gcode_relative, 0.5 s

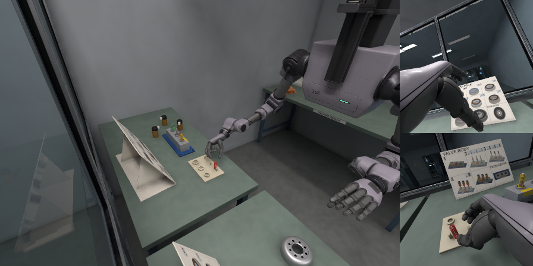R 432 -318 66, 39 63 -67, 86 -50 3, 34, tips 15 22 124, 23 71 126, 5 72 125, -11 40 66, -27 38 59. L 411 262 280, 78 -24 -58, -62 -22 -75, 96, tips 15 12 123, 26 -105 124, 5 -106 125, -16 -106 122, -40 -102 103. Base. Camera 960 384 786, -44 -72 -54, -85 52 0

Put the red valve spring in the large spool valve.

T1 G91 G1 X12.5 Y25.0 Z-23.6 A0.0 B0.0 C0.0 S26.7
T1 M100 (thumb) 0.1 1.4 -1.1
T1 M100 (index) -0.5 -1.1 -1.2
T1 M100 (middle) 0.0 -1.0 0.0
T1 M100 (ring) 0.2 0.8 0.1
T1 M100 (little) 0.1 -1.0 0.7
